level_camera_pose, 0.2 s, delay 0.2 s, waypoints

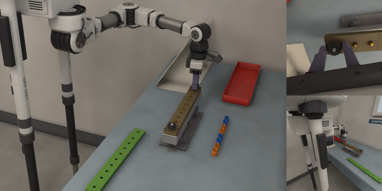R 234 679 1367, 1 100 1, -24 1 -97, 37. Base. Camera 797, 1 47 88, 100 -3 0
R559670592501600501476501403037 B500500500

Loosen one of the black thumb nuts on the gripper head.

R559669592501600501476501403000 B500501500
